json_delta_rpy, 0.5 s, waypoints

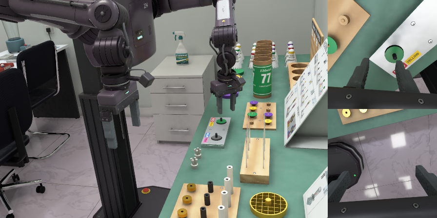R 321 -516 234, 0 0 -100, 0 -100 0, 110. L 427 36 67, -7 7 -99, -72 -69 0, 43. Camera 771 -1191 618, -41 83 -38, 91 40 -11

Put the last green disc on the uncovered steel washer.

{"right": {"position": {"x": 0.5, "y": 1.1, "z": 0.5}, "rotation": {"roll": -0.1, "pitch": 0.0, "yaw": 0.0}}, "left": {"position": {"x": 75.9, "y": 64.5, "z": -6.9}, "rotation": {"roll": -4.1, "pitch": -3.4, "yaw": 0.1}, "grip": 0.45}}
